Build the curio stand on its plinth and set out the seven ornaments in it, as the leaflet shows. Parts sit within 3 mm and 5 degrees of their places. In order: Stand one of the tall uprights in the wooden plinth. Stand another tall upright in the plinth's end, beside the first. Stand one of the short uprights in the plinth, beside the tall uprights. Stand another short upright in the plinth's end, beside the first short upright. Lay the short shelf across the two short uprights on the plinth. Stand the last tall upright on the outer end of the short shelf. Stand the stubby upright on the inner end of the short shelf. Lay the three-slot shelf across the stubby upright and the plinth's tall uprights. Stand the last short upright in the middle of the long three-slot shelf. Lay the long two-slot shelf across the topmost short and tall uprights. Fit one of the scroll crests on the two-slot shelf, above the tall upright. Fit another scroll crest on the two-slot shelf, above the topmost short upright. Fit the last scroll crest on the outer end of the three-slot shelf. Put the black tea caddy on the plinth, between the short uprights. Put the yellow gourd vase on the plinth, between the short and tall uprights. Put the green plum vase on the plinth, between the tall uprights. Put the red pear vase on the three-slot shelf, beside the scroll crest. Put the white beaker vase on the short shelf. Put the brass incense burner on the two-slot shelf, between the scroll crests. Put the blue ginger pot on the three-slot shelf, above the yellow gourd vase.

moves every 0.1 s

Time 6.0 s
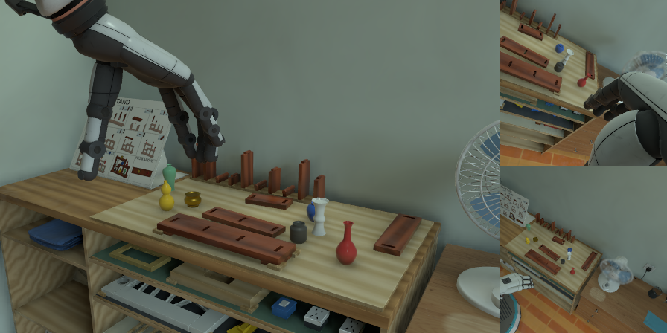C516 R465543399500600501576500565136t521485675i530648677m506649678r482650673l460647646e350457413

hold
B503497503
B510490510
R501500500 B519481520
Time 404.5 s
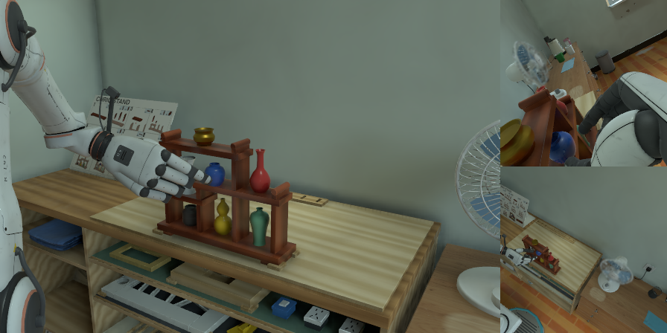C516 R472575482574547548554500416022t521536676i522597678m509562605r486557593l470555584e419499388

Rt500501500i500498500
R501500499t501506499i501493499m500500498r500500498l501501499
Rt500503500i500495500m500500501r500500501l500500501
R501500499t500508500m500500501l500500501
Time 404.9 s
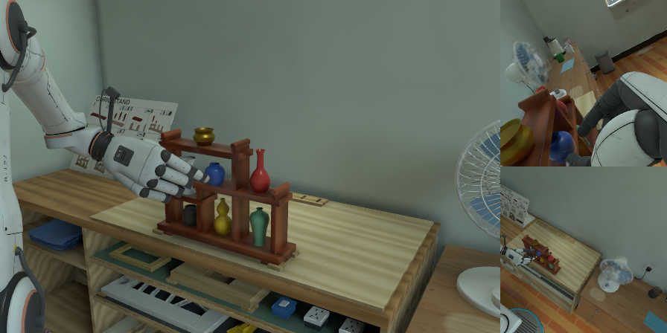C516 R472575483574547548554500416014t522540676i522591678m509561605r486557593l470555584e419499388

Rt499502500i499497500l500500501
Rt500503500i500495500
Rt500503500
hold
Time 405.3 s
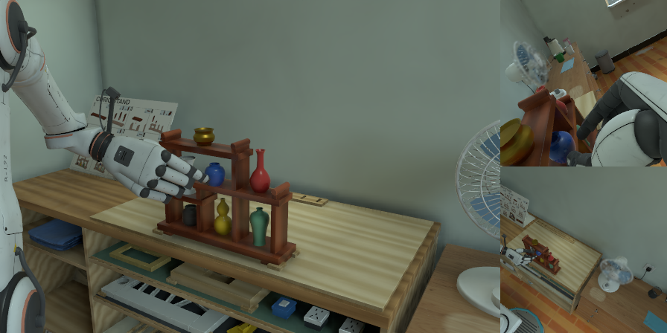C516 R472575483574547548554500416007t522545676i522587678m509561606r486557594l470555585e419499388

Rt500501500i500497499
Rt500505499i501493498m500500497r500500497l500500498
Rt499500500i500499500m499500500r500500499l501500500
R502499500t500504499i500496499m500500499r500500499l500500499
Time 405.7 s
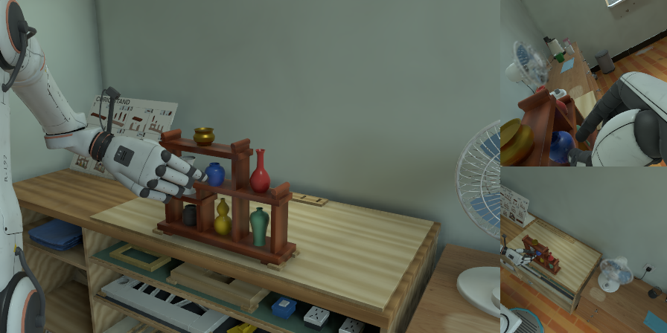C516 R473575483574547548554500416003t521548676i522583677m509561604r486557593l470555584e419499388

R503499501t500499501i499504501m500500502r500500502l500500501
R505499501t500499501r500500501
R505499501
R505500502
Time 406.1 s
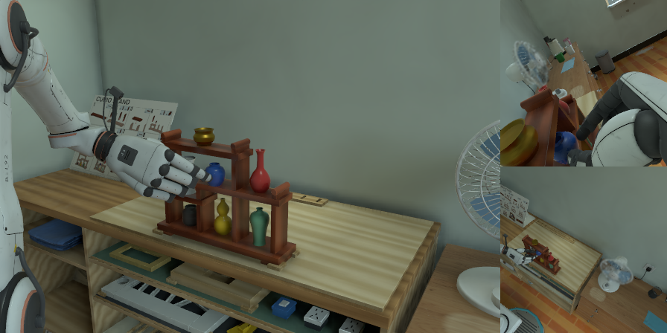C516 R474575484574547548554500416005t521547677i522585678m509562606r486557594l470555585e419499389

R505500502
R505499501
R505499500
R505500501
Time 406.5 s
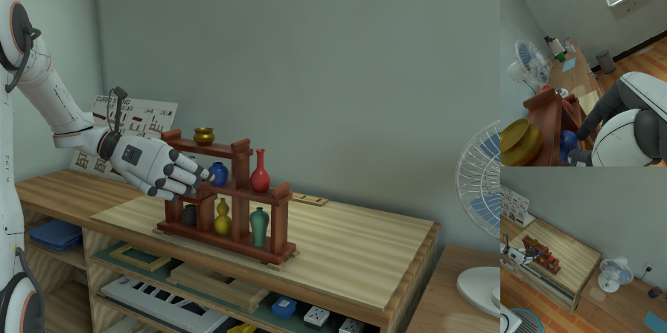C516 R476575485574547548554500416005t521547677i522585678m509562606r486557594l470555585e420500390

R505500501
R504499500
R503499500
R502499500
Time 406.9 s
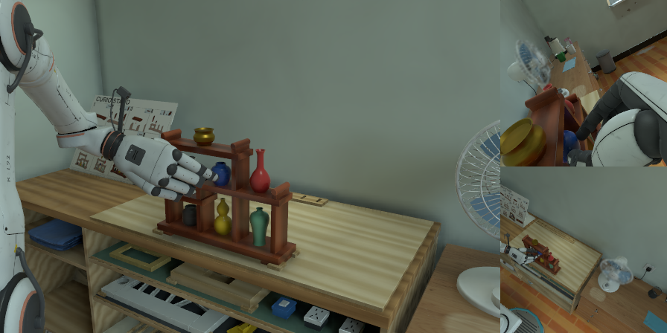C516 R478575485574547548554500416005t521547677i522585678m509562606r486557594l470555585e420500390

hold
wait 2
R501499500
hold
R502499500
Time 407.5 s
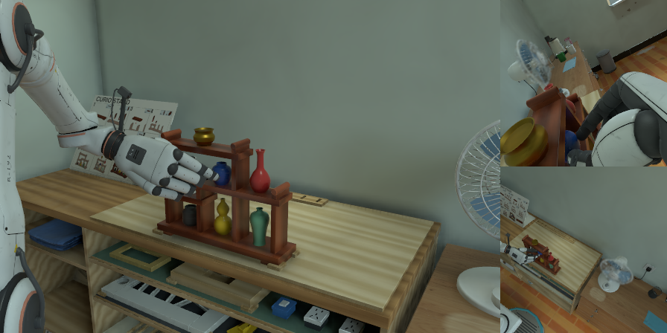C516 R478575486574547548554500416005t521547677i522585678m509562606r486557594l470555585e420500390

R502499500
R502500501
hold
hold
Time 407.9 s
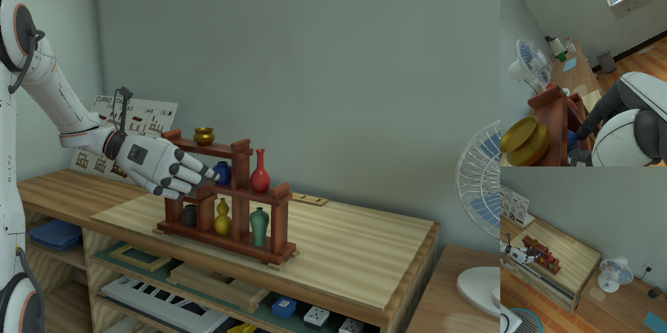C516 R478575486574547548554500416005t521547677i522585678m509562606r486557594l470555585e420500391

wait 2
R498499497
R495499495
R490499492
R486499489
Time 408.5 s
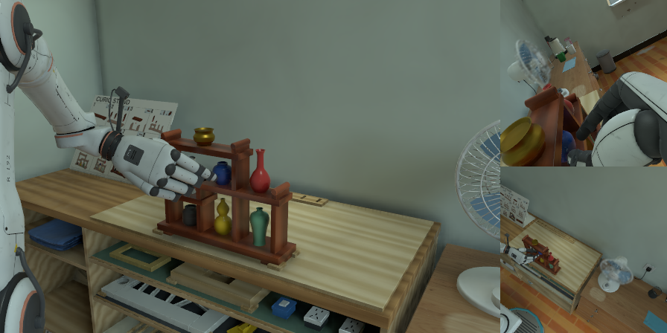C516 R476575485574547548555500416005t521547677i522585678m509562606r486557594l470555585e420500390

R481499485
R478498482499499501500t500498500i500503500
R477496481497496503500t500493500i499508500
R478494481495493505500t500498500i500502500
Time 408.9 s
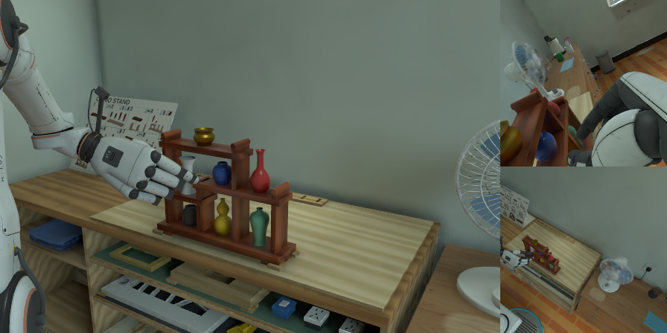C516 R466574478572549549557499418009t521545677i522588678m509562606r486557594l470555585e419498383

R480494481494491507500t500494500i499506500
R482494482494490507500t500498500i499502500
R482493482494490507500t500492500i499508500
R482493482494491507500t500499500i500502500
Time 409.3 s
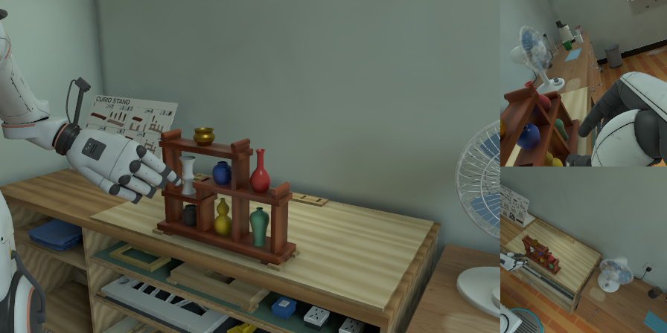C516 R457572470559560554568498427017t521539677i521593678m509562606r486557594l470555585e421495368

R482494483495491506500t500494500i500506500
R483495484495492506500t500499500i500502500
R486496488495493505500t501493500i500507500
R490496491496495504500t501498500i500502500
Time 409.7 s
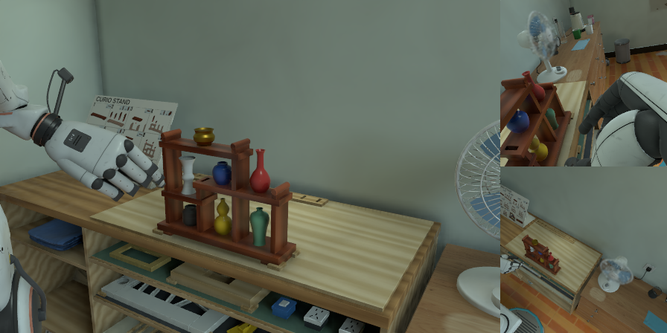C516 R449571464547568556577499436024t521535677i522598678m509562606r486557594l470555585e425495355

R493497493498496503500t500493500i499506500
R496498495499498502500t500490500i500510500
R499500498499499501500t500485500i500515500
Rt500483500i500517500
